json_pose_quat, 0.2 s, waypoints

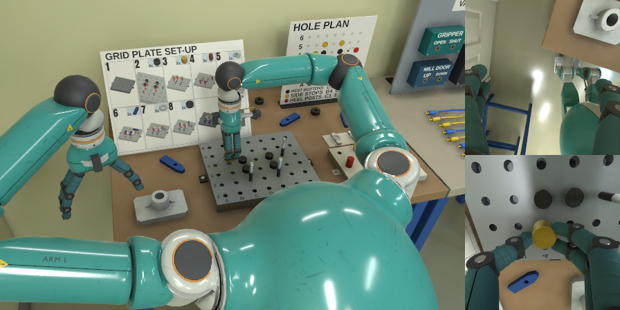R 469 -69 70, 0 -1 -100, -97 25 0, 20, tips 0 -19 145, 12 19 147, -12 18 146. L 339 298 189, 0 1 -100, 0 -100 -1, 126, tips 0 75 145, 12 -74 147, -12 -74 147. Base. Camera -269 360 787, 65 -39 -65, -49 -87 3
{"right": {"position": [0.469, -0.069, 0.070], "rotation": [0.005, 0.611, -0.792, 0.005], "gripper": 0.020, "thumb": [0.000, -0.019, 0.145], "index": [0.012, 0.019, 0.147], "middle": [-0.012, 0.018, 0.146]}, "left": {"position": [0.339, 0.298, 0.189], "rotation": [0.003, -1.000, 0.000, 0.000], "gripper": 0.126, "thumb": [0.000, 0.075, 0.145], "index": [0.012, -0.074, 0.147], "middle": [-0.012, -0.074, 0.147]}, "base": [0.000, 0.000, 0.000]}

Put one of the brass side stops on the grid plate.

{"right": {"position": [0.469, -0.070, 0.069], "gripper": 0.006, "thumb": [0.000, -0.007, 0.141], "index": [0.012, 0.008, 0.143], "middle": [-0.012, 0.010, 0.143]}}
